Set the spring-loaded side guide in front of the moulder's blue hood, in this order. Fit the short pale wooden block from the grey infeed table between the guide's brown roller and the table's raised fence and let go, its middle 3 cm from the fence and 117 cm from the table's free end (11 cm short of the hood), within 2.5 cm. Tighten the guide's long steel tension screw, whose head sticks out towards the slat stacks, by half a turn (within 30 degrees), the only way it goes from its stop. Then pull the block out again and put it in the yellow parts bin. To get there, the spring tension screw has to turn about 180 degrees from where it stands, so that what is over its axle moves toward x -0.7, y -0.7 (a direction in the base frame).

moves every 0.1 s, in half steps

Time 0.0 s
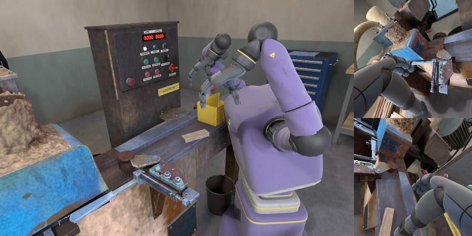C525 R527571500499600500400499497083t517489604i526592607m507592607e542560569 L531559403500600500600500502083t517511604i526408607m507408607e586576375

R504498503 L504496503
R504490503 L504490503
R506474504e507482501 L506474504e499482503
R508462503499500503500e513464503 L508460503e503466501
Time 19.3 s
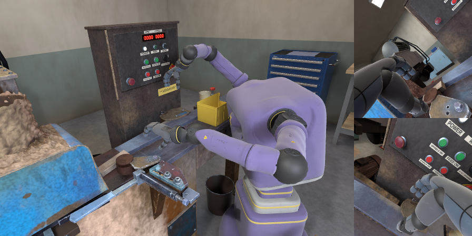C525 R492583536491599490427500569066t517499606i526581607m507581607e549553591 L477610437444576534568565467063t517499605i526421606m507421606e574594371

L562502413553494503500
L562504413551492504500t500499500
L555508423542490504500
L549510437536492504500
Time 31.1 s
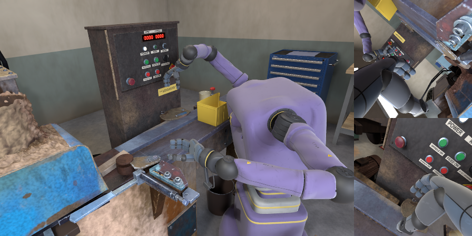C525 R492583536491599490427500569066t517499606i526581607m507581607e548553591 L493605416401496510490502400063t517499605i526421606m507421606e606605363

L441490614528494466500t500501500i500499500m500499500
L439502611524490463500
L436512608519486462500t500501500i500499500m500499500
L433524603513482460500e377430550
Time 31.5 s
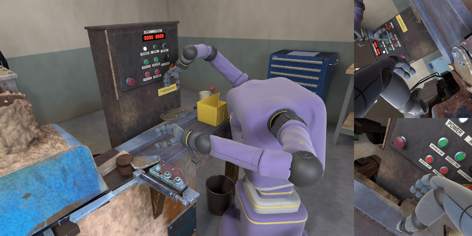C525 R492583536491599490427500569066t517499606i526581607m507581607e548553591 L479608440403524503502519402065t517500605i526420606m507420606e582595368

L430536598509478460500e377440568
L429548591505472462500e377448586
L427552586504466464500e379458603
L425554578503460470500e388472612
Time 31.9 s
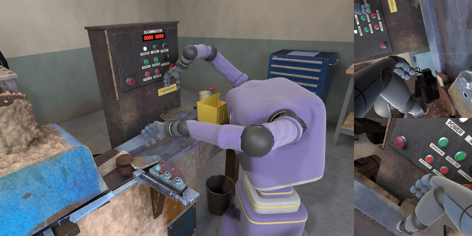C525 R491583536491599490427500569066t517499606i526581607m507581607e548554591 L463621459416551483530518406065t517500605i526420606m507420606e557583386

L428554572503458474500e400486622
L434552564504454480500
L438550555504452485500
L448544548505452488500
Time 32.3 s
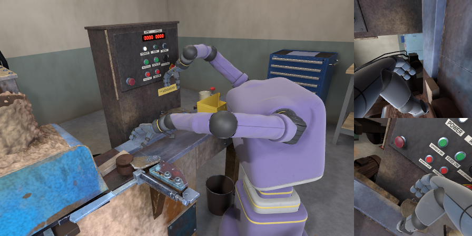C525 R491583536491599490427500569066t517499606i526581607m507581607e548553591 L449633472435563458563513423065t517500605i526420606m507420606e538582413

L460538540506456490500
L473526527504466496500
L485516514504478498500e484518557
L494506505502490499500
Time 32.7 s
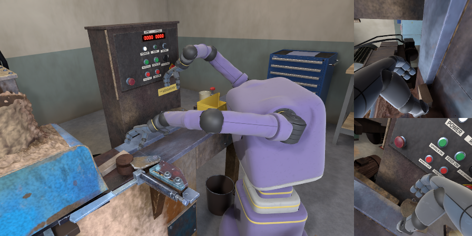C525 R492583536491599490427500569066t517499606i526581607m507581607e548553591 L444639477449567446579512439065t517500605i526420606m507420606e532587430

hold
R502498499
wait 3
L504498498
hold
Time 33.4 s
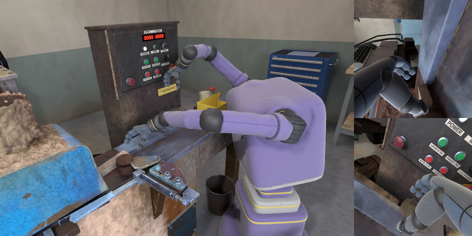C525 R492583536491599490427500569066t517499606i526581607m507581607e548553591 L444639477449567446579512439065t517500605i526420606m507420606e531587431

hold
hold
L496500493
L491504487t500497500i500501500m500501500
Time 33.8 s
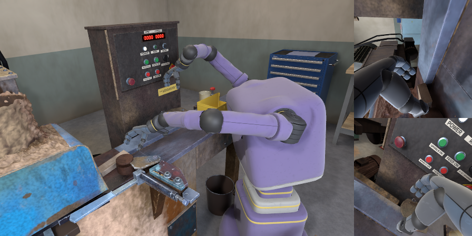C525 R492583536491599490427500569066t517499606i526581607m507581607e548553591 L443639476449567446579512440065t517500605i526420606m507420606e531588431

L484510477500498500500t500498500i500502500m500502500
L479514470t500498500i500501500m500501500
L478514469i500502500m500502500
L479508470t500498500i500501500m500501500
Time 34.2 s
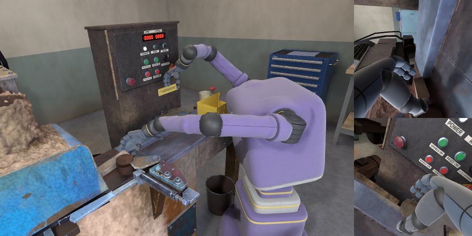C525 R492583536491599490427500569066t517499606i526581607m507581607e548553591 L438643470449567446579512440061t517498605i526421606m507421606e531591430

L484504477t500491500i500505500m500503500
L490500485t500498500i500501500m500501500
L496498491i500502500m500502500
hold
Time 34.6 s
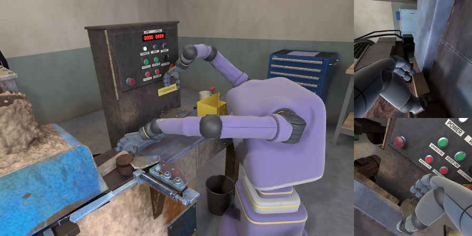C525 R492583536491599490427500569066t517499606i526581607m507581607e548553591 L435643467449567446579512440055t517494605i526424606m507424606e531593430

hold
Lt499498500i500504500m500504500
Lt500490500i500507500
Lt501477497i500515498m500508499
L502498499t502466492i500523494m500513498
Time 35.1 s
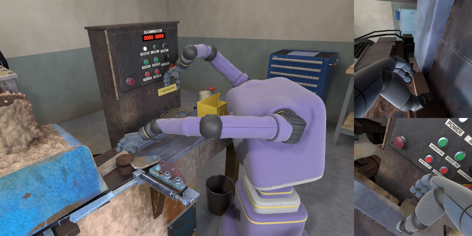C525 R492583536491599490427500569066t517499606i526581607m507581607e548553591 L435643467449567446579512440043t517488605i526429606m507429606e531593430

Lt499503500i500499500m500503500
Lt501490499i500508499m500504500
Lt502476495i500517497m500509499
L505496502t504462488i500525493m500514498
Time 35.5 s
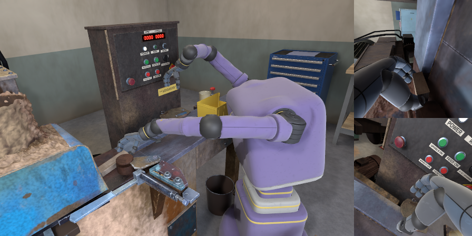C525 R492583536491599490427500569066t517499606i526581607m507581607e548553591 L435643467449567446579512440041t516487605i526431606m507431606e531593430

L506496504i500525492m500513497
L513496512t505461486i500527491m500515496
L521496521m500515497
L529496530
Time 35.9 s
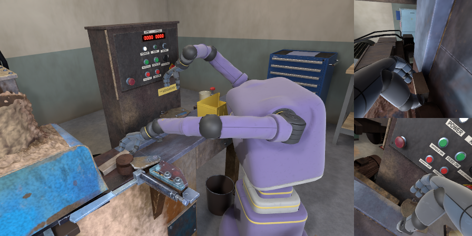C525 R491583536491599490427500569066t517499606i526581607m507581607e548553591 L437644469449567446580512441040t516486605i526431606m507431606e531593430

L533496535
L535496538
L536494540500502500500e499490516
L541494547e498490519
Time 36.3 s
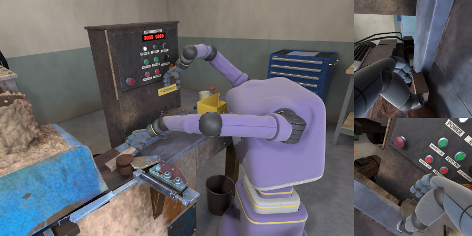C525 R492583536491599490427500569066t517499606i526581607m507581607e549553591 L444643476449567446580513441040t515486605i526431606m507431606e531591431

L547496553e497494521
L551496557t506463487e499494521
L551494557e498490528
L551496557t506464488i500526492
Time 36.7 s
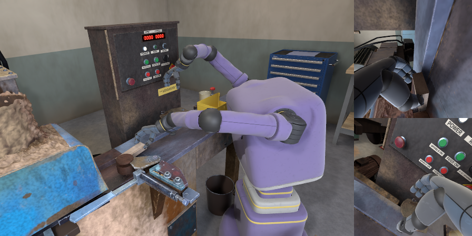C525 R492583536491599490427500569066t517499606i526581607m507581607e548553591 L454643486449567446580512441040t514487606i526431607m507431606e531588434

L553498561t507465488i500524492m500513497
L558496554t507467490i500522493
L561498541500500500500t506468491m500512498
L564500530t506469491i500521494e501492515
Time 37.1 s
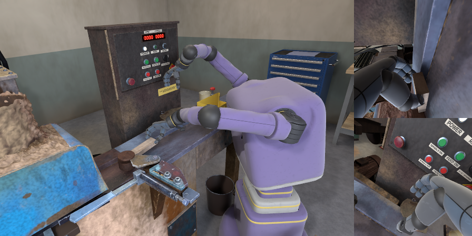C525 R492583537491599490427501569066t517499606i526581607m507581607e548553591 L466644496449567446579512440040t515487606i526431607m507431607e531587439

L570502528e503488514
L564504526
L555508524t507467490i500523493m500513497
L543514523t507466489i500524492
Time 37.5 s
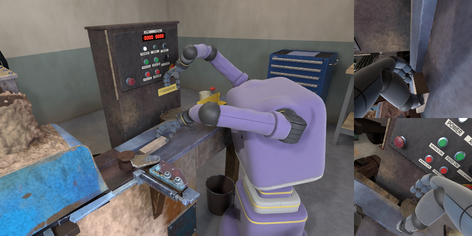C525 R492583536491599490427500569066t517499606i526581607m507581607e548553591 L479646501449567446579512440040t515487606i526431607m507431607e531586442

L534514519
L525510514
L518504509
L509500504
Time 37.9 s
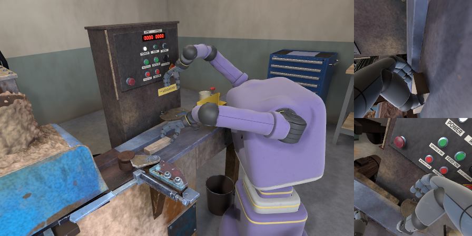C525 R492583536491599490427501569066t517499606i526581607m507581607e548553591 L484648504449567446579512440040t515486606i526431607m507431607e531587445

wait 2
Lt506473493i500519495m500510498
Lt502491499i500506499m500504500
Lt500501500i500499500m500499500
Lt500503500i500497500m500497500
Lt500504500i500495500m500495500
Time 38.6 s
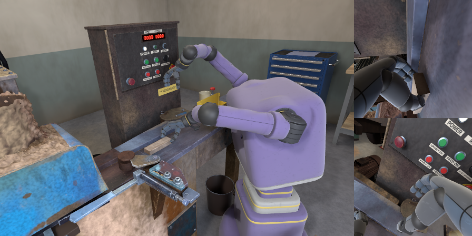C525 R492583536491599490427501569066t517499606i526581607m507581607e548553591 L484648504449567446579512440045t515489606i526429607m507429607e531587445

Lt501509500i500491500m500495500
Lt501507500i500494500m500498500
Lt501503500i500499500
L504494498t501505500i500496500m500496500
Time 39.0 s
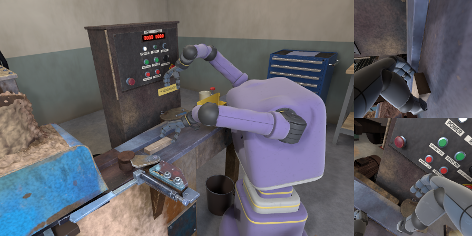C525 R492583536491599490427500569066t517499606i526581607m507581607e548553591 L484648504449567446579512440057t516496606i526424607m507424607e531587445

L504484500
L504472500i500495500m500495500
L508452494e507470492
R503498496 L514436484e511460477
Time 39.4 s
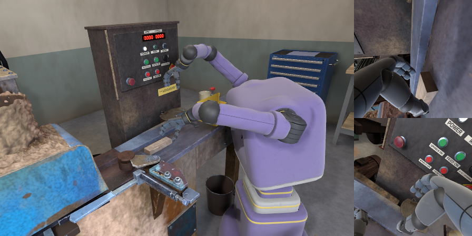C525 R491583536491599490427501569066t517499606i526581607m507581607e548553591 L484642504449567446579512440066t517501606i526419607m507419607e532584444

R498508487 L521426465e515454454
R495522476t500499500i500501500m500501500 L526422445e522450437
R485542456 L530420431e529450423
R479558439i500502500m500502500 L534420425e535454418
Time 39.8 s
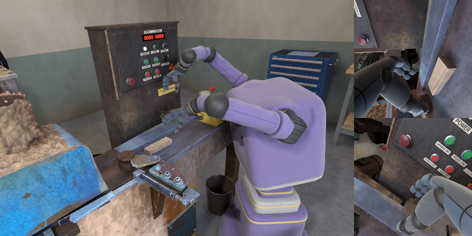C525 R489589531491599490427501569067t517499606i526581607m507581607e545555586 L489626493449567446579512440066t517501606i526419607m507419607e536572431

R477570431t500499500 L532424421e542458414
R475574428 L530430416e547468411
R473574428 L521442409e549486406
R475572428 L515456401e554498402
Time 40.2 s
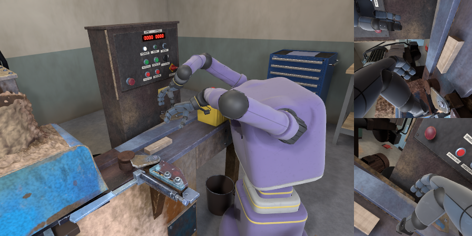C525 R483605516491599490427501569070t517498606i526583607m507583607e538562572 L494611474449567446579512440066t517501606i526419607m507419607e547565411

R475574428 L512468394e560510401
R473572428 L510474390e564524401
R475570432e475580428 L509478393e567530411
R478562437e477592436 L507480403e565530425
